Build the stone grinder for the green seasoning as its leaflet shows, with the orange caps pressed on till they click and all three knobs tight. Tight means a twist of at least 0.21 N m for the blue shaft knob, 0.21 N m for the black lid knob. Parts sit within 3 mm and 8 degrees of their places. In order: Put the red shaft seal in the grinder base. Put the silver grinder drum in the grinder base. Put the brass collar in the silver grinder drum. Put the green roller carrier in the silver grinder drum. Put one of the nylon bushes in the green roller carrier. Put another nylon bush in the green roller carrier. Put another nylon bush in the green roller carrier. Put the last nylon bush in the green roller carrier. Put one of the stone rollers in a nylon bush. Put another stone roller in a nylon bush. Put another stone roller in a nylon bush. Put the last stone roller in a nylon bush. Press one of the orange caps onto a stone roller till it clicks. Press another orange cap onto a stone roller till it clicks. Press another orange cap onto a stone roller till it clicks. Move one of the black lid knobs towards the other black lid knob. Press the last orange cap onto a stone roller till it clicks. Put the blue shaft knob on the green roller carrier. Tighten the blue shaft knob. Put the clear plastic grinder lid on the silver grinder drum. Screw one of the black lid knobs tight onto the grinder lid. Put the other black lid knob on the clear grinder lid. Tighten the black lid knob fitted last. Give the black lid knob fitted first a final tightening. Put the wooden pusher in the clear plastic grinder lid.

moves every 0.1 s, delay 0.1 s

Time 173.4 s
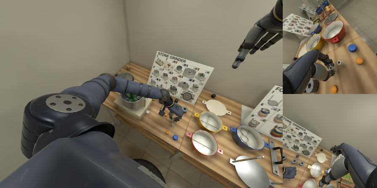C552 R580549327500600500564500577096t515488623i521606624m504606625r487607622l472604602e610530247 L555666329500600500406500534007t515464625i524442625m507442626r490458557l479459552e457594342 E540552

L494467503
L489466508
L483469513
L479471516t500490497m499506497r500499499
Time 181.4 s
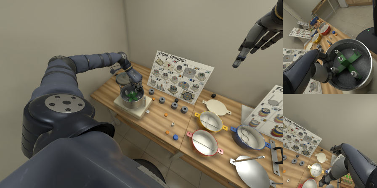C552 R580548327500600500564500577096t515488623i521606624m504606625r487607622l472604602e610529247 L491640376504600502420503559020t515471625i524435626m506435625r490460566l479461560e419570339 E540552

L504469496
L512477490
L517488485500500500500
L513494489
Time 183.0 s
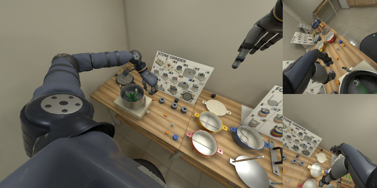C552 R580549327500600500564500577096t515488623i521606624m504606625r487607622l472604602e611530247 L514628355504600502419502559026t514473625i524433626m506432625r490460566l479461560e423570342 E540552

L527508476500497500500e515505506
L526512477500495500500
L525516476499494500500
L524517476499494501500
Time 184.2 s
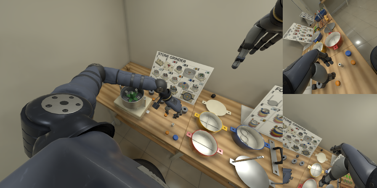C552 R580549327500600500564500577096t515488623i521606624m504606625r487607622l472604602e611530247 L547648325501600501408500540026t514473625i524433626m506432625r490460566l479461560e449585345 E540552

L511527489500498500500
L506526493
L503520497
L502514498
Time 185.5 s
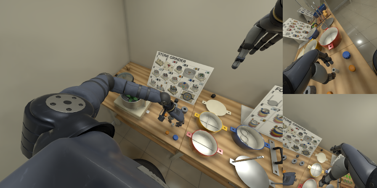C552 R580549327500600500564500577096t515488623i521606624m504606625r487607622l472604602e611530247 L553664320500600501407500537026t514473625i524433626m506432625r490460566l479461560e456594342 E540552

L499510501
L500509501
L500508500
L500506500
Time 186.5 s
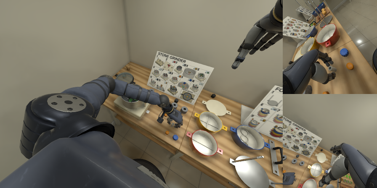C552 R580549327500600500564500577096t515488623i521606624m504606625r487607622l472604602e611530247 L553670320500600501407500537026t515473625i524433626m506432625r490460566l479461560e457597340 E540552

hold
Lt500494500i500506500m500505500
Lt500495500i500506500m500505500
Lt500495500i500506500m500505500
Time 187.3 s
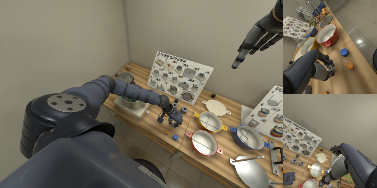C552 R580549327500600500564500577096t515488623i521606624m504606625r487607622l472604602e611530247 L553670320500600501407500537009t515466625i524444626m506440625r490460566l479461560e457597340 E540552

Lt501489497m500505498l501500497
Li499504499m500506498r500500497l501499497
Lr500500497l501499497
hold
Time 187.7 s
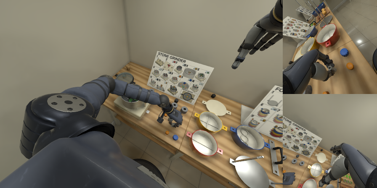C552 R580549327500600500564500577096t515488623i521606624m504606625r487607622l472604602e611530247 L553670320500600501407500537006t515463624i524444625m506440625r490460563l479461556e457597340 E540552

Lr500500497l500500498
hold
Lr500499497l500500498
hold
L500497500
L500492500r500499498l500499499
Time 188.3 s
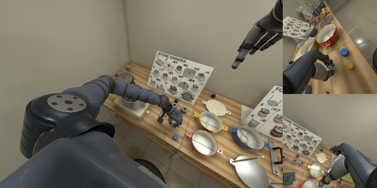C552 R580549327500600500564500577096t515488623i521606624m504606625r487607622l472604602e611530247 L553670320500600501407500537006t515464624i524444625m506440625r490459558l479460552e457597340 E540552

L500485500
L500478499
L498472500
L495468502t500491497m500507497r500499499l500499499e492483509
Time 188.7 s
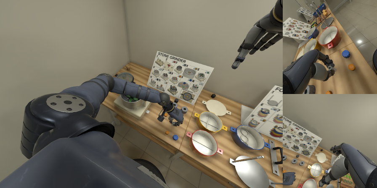C552 R580549327500600500564500577096t515488623i521606624m504606625r487607622l472604602e611530247 L553662320500600501407500537006t515463624i524444625m506440626r490458556l479459551e455593342 E540552

L489468505
L481471508
L476473509
L473475510
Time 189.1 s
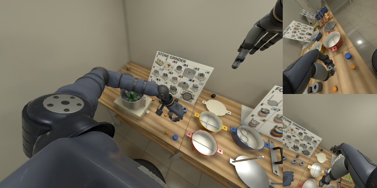C552 R580549327500600500564500577096t515488623i521606624m504606625r487607622l472604602e610530247 L548650322500600501407500537006t515464624i524444625m506440625r490457556l478458550e449587345 E540552

L473475510
L474474511
L474474511
L474475510
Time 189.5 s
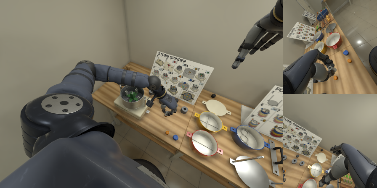C552 R580549327500600500564500577096t515488623i521606624m504606625r487607622l472604602e611530247 L536639326501600501407500537006t515464624i524444625m506440625r490457556l478458550e437579345 E540552

L474475510
L474475510
L474477511
L473480512
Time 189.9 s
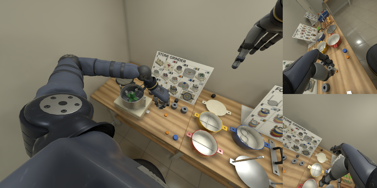C552 R580549327500600500564500577096t515488623i521606624m504606625r487607622l472604602e611530247 L525628331501600501407500537006t515464624i524445625m506440625r490457556l478458550e425570342 E540552

L470486514
L467493516499501501500
L466498516499502501500
L466500517500502500500
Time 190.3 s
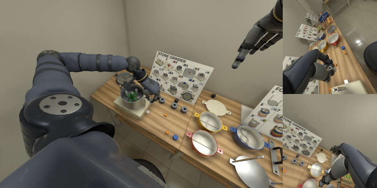C552 R580549327500600500564500577096t515488623i521606624m504606625r487607622l472604602e611530247 L512621337500600501407500537006t515464624i524445625m506440625r490457556l478458550e413563337 E540552

L466501517500502500500
L466500517
L466500517500502501500
L466501516
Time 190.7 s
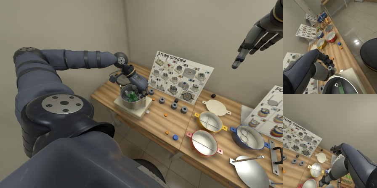C552 R580549327500600500564500577096t515488623i521606624m504606625r487607622l472604602e611530247 L497621344500600500408500540006t515464624i524445625m506440625r490457556l478458550e404556330 E540552

L466502516499502501500
L467503515
L474507512500501500500
L485515507
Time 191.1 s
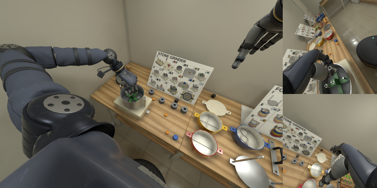C552 R580549327500600500564500577096t515488623i521606624m504606625r487607622l472604602e611530247 L482622351500600500409500542006t515464624i524445625m506440625r490457556l478458550e398551324 E540552

L494518503
L499515501i499502499
L500510500
hold
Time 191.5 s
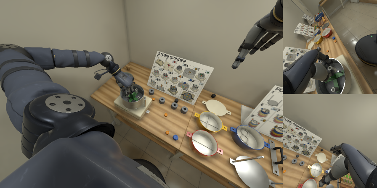C552 R580549327500600500564500577096t515488623i521606624m504606625r487607622l472604602e611530247 L478628353500600500410500543006t515464624i524445625m506440625r490457556l478458550e398551324 E540552

hold
hold
L500501500
L500503500500500499500
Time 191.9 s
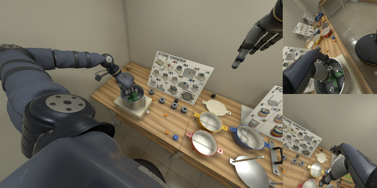C552 R580549327500600500564500577096t515488623i521606624m504606625r487607622l472604602e611530247 L478630353500600500410500543006t515464624i524444625m506440625r490457556l478458550e399552324 E540552

L500505499501500498500
L499505499501500498500
L499505499501500498500m499508496
L499506499500500498500
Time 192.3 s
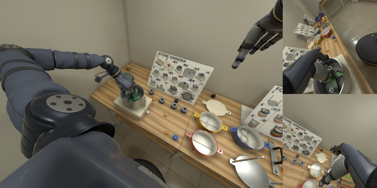C552 R580549327500600500564500577096t515488623i521606624m504606625r487607622l472604602e611530247 L478631353502600501410501543006t515464624i524444625m506440625r490457556l478458550e398551324 E540552

L499506499500500498500
L500506500501500498500
L500506500
L500505499
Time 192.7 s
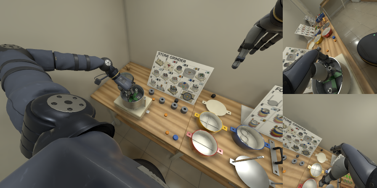C552 R580549327500600500564500577096t515488623i521606624m504606625r487607622l472604602e611530247 L477634353505600502410504543006t515464624i524444625m506440625r490457556l478458550e398551324 E540552

L500505499
L500505500
L500505500
L500505500t499491497i500502500m500507497
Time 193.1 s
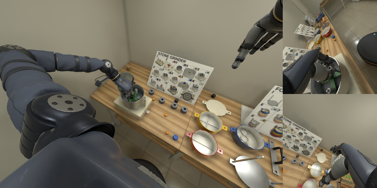C552 R580549327500600500564500577096t515488623i521606624m504606625r487607622l472604602e611530247 L477637353505600502410504543006t515464624i524444625m506440625r490457556l478458550e399552325 E540552

L500505500
L500506500
L500506500
L501506499
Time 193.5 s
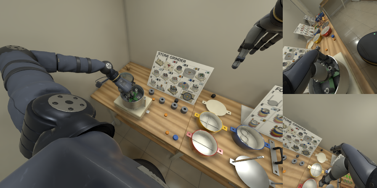C552 R580549327500600500564500577096t515488623i521606624m504606625r487607622l472604602e611530247 L477639353505600502410504543006t515464624i524445626m506440625r490457556l478458550e399553325 E540552

L501505499
L500505500
L499505500
L500505500
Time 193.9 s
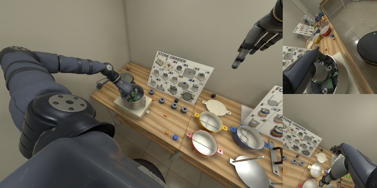C552 R580549327500600500564500577096t515488623i521606624m504606625r487607622l472604602e611530247 L477641353505600502410504543006t515464624i524445626m506440625r490457556l478458550e400554326 E540552

L500505500
L500505500
L500505500
L500506500
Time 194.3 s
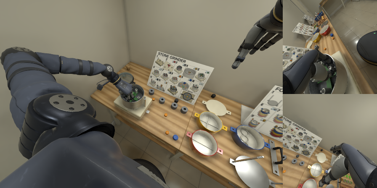C552 R580549327500600500564500577096t515488623i521606624m504606625r487607622l472604602e611530247 L477644353505600502410504543006t515464624i524445626m506440625r490457556l478458550e400555326 E540552

L500504499
hold
L500500500
hold
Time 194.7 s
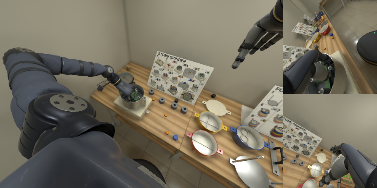C552 R580549327500600500564500577096t515488623i521606624m504606625r487607622l472604602e611530247 L477645353505600502410504543006t515464624i524445626m506440625r490457556l478458550e401556327 E540552

hold
Lt499496499i500501500m500504499
Lt500499500i500501500m500501500
Lt500502500i500498500m500499500
Lt500502500i500497500m500497500
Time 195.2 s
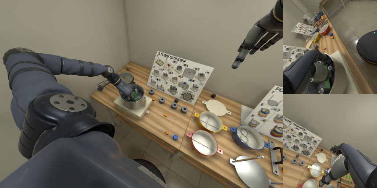C552 R580549327500600500564500577096t515488623i521606624m504606625r487607622l472604602e611530247 L477645353505600502410504543008t515465625i524445626m506440626r490457556l478458550e401556327 E540552

Lt500503500i500495500m500496500
Lt500505500i500492500m500495500r500501502l500501501
Li500494500m500498500r500503503l500501503
Lm500501500r500502506l501502506
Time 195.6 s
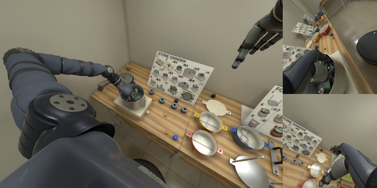C552 R580549327500600500564500577096t515488623i521606624m504606625r487607622l472604602e611530247 L477645353505600502410504543016t515468625i524439626m506435625r490458556l478459551e401556327 E540552

Lr500501504
Lm501501500l500500502
Lr500500502l500500502
Li499499500r500501503
Lr500500502
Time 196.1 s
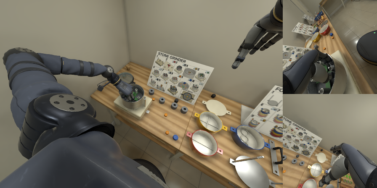C552 R580549327500600500564500577096t515488623i521606624m504606625r487607622l472604602e611530247 L477645353505600502410504543020t515471624i524436626m507436625r490460563l479460557e401556327 E540552

Lr500500502l500500502
hold
Li501500500r500500502
hold
L500497500
L500493500i500501500
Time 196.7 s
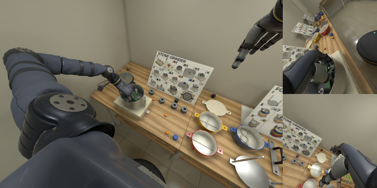C552 R580549327500600500564500577096t515488623i521606624m504606625r487607622l472604602e611530247 L477645353505600502410504543020t515471624i524435626m507436625r490460566l478461559e401556327 E540552

L501485499
L501477499
L501471500
L502467500
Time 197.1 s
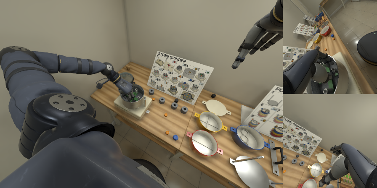C552 R580549327500600500564500577096t515488623i521606624m504606625r487607622l472604602e611530247 L477638353505600502410504543020t515471624i524436626m507436625r490460566l478461559e399552324 E540552

L509471500
L520481499
L529490499
L535497498
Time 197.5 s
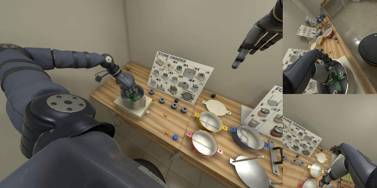C552 R580549327500600500564500577096t515488623i521606624m504606625r487607622l472604602e611530248 L482628353505600502410504543020t515471624i524436626m507436625r490460566l479461559e399551325 E540552

L538500498
L539501498
L538501498e523515519
L539501497500500499500
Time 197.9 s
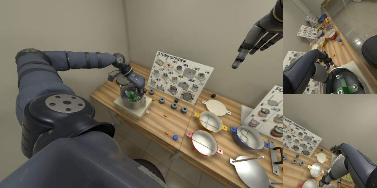C552 R580549327500600500564500577096t515488623i521606624m504606625r487607622l472604602e611530247 L498627352505600502410504543020t515471624i524436626m507436625r490460566l479461559e406560332 E540552

L539500499
L539501499
L539500499
L538500498
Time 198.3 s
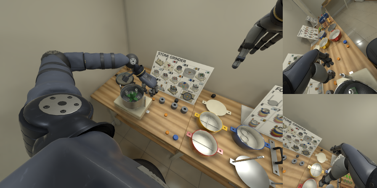C552 R580549327500600500564500577096t515488623i521606624m504606625r487607622l472604602e611530247 L515627352506600502410504543020t515471624i524436626m507436625r490460566l479461559e418566340 E540552

L537503498
L537507498500499500500
L536510498500499501500e534509510
L536512498500499501500e534508509
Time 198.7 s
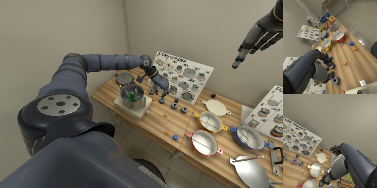C552 R580549327500600500564500577096t515488623i521606624m504606625r487607622l472604602e611530247 L531629351505600501410504543020t515471624i524436626m507436625r490460566l479461559e432572346 E540552

L536513498
L535515498500499501500
L535514498500498501500
L535514498500498501500
